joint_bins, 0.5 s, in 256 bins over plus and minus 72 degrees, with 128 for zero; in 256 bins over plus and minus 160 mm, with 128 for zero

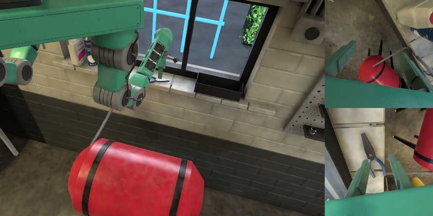R joints 45 -15 47 77 127 140 16, 311 -551 66, 0 0 -100, -90 43 0, 44. L joints -28 61 -24 81 106 164 134, 547 -57 217, 0 0 -100, 0 -100 0, 104. Torso joints 639. Base. Camera -645 -82 937, 60 -32 -73, -40 -91 7

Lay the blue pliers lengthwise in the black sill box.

129 131 128 124 128 128 123 109 128 128 128 128 128 128 128 255 128 128 128 128
